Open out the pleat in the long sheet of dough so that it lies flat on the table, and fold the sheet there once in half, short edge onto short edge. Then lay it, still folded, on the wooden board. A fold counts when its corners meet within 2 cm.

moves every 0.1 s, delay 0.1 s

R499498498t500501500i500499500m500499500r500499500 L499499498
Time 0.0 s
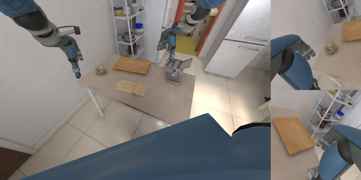C548 R559592423501600506468495595154t526483696i537667699m507668700r478668694e595452315 L417587378495600505531506405154t526517696i537333698m507332700r478331694e444447268

R496499495500498500500t500503501i500498501r500496500
R492501491500494500500t500515504i500492503m500495501r500493500
R486503485500490500500t500508501i500492501m500495500r500495500
R481505481500487500500t500505500i500493500m500495500r500495500 L500498499
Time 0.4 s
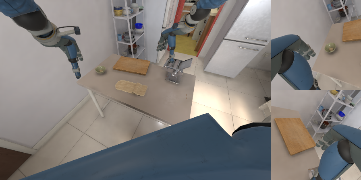C548 R558593422501600506465495594147t526491699i537662700m507665700r478663694e596452315 L417587378495600505531506405154t526517696i537333698m507332700r478331694e444448268

R477507477500484500500t500505499i500493499m500489500r500489500
R473508474500482500500t500503499i500496498m500489500r500489500
R470509471500480501500t500511500i500492499m500489500r500488500
R469510470500479501500t500511500i500490500m500489500r500495500
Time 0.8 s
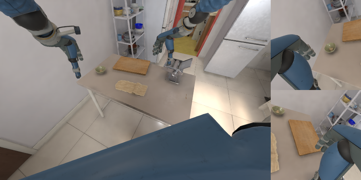C548 R551595416501600506449495586129t526497698i537652700m507653700r478651694e603455316 L417587378495600505531506405154t526517696i537333698m507332700r478331694e445448268

R468510469500478501500t500512500i500489500m500488500r500489500
R467511468500477501500t500511500i500489500m500488500r500488500
R466510468500477501500t500510500i500490500m500488500r500488500 L499499498
R466511467500477501500t500510500i500489500m500488500r500488500
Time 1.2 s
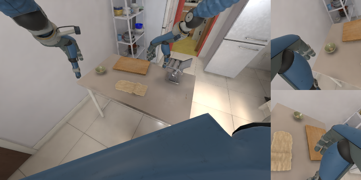C548 R541599407500600506430495571100t526512698i537638700m507638700r478638694e611460318 L417587378495600505531506405154t526517696i537333698m507332700r478331694e445448268

R467510468499478502500t500509500i500489500m500488500r500488500
R469510469499479502500t500509500i500488500m500488500r500488500
R471509472499480502500t500509500i500488500m500487500r500488500
R473509474499482502500t500509500i500487500m500487500r500488500
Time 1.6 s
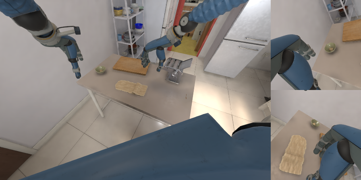C548 R531603398498600506415496552074t526523698i537623700m507623700r478623694e618468322 L417587378495600505531506405154t526517696i537333698m507332700r478331694e444448268

R475507477500484502500t500509500i500487500m500488500r500488500
R478506479500486502500t500510500i500494500m500494500r500495500
R484503484500489502500t500510500i500496500m500496500r500496500
Rt500504499i500495499m500497499
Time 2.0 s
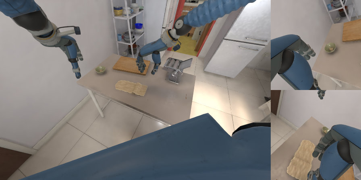C548 R522606391497600506406495534048t526537698i537610700m507610700r478611694e622476327 L417587378495600505531506405154t526517696i537333698m507332700r478331694e445448268

Rt501513497i500490498m500495498
R499499498499500501500t500502500i500498500m500499500
R499499498t500509498i500497499m500498499
Rt499496502i500506501m500503501
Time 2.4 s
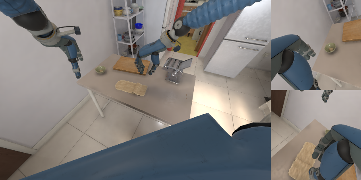C548 R522606390496600505405494532036t527544697i537604699m507607699r478610694e623478327 L417587378495600505531506405154t526517696i537333698m507332700r478331694e445448268

hold
R499502498e499510505 L499503499e500509507
R499509498t500499500e499517505 L500509499e500515506
R500518498e499525505 L500519498e500524507
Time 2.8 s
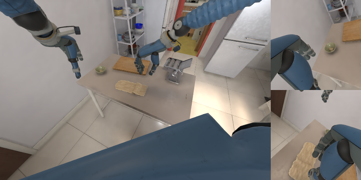C548 R521607390496600505405494532042t526541698i537609700m507609700r478610694e623478328 L417587378495600505531506405154t526517696i537333698m507332700r478331694e444448268

R500527499e498532506 L500527498e499530508
R500532499e498535507 L499533498e498534509
R499531499e498536507 L499531499e499534508
R499530499e499535506 L499531499e499534508
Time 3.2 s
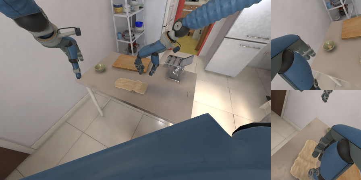C548 R517609396496600504405494532042t526541698i537609700m507609700r478610694e619479335 L412590384495600505531506405154t526517696i537333698m507332700r478331694e440448275

R499527499e499534505 L499527499e500533507
R500526498e499533505 L500527498e501533506
R500525498e499533504 L499526498e501532506
R500525498e499533504 L499526498e501532506
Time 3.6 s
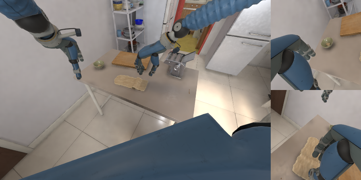C548 R523606392496600504406494532042t526541698i537609700m507609700r478610694e624475330 L418586379495600505531506405154t526517696i537333698m507332700r478331694e445444271

R499525499e499533504 L499525499e501532506
R499526499e499533505 L499526499e501532506
R499525499e499533504 L500525499e502532505
R499521499e500531502 L500521498e504531503
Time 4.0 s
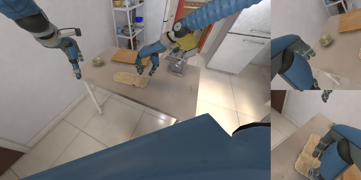C548 R522609388496600504405494532042t526541698i537609700m507609700r478610694e624479327 L417589376495600505531506405154t526517696i537333698m507332700r478331694e445448267

R500513498e500524502 L500514498e504524502
Re500515502 Le503515503
L499500499
R499499499
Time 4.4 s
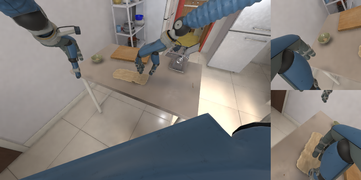C548 R523605393495600505405494532042t526541698i537609700m507609700r478610694e625477331 L418586380495600505532506405154t526517696i537333698m507332700r478331694e446447270

hold
hold
hold
R500503499
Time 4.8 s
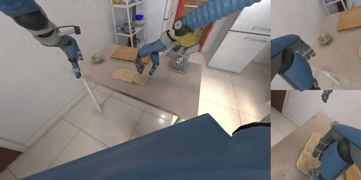C548 R523605393496600504405494532042t526541698i537609700m507609700r478610694e625477331 L418586380495600505532506405154t526517696i537333698m507332700r478331694e446447271

R500509500501500501500
R499516502
R499521503501500502500
R499522504501500502500
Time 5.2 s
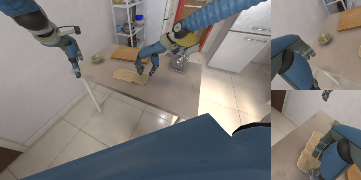C548 R523609393495600505405494532042t526541698i537609700m507609700r478610694e625479333 L418586380495600505532506405154t526517696i537333698m507332700r478331694e446447271

R500522504501500503500
R500520503
R500517502
R500513501501500501500
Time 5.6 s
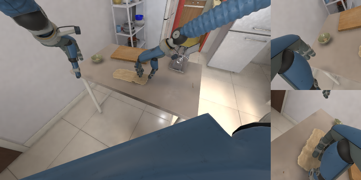C548 R522616395492600505405491531042t526541698i537609700m507609700r478610694e626485336 L418586380495600505532506405154t526517696i537333698m507332700r478331694e446447271

R499510500501500501500
R499507499
R500505498
R500502498
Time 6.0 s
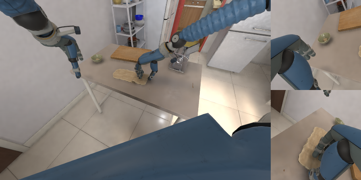C548 R522620396492599506406490531042t526541698i537609700m507609700r478610694e626488338 L418586380495600505532506405154t526517696i537333698m507332700r478331694e446447271

hold
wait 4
R499497498
R499497497
hold
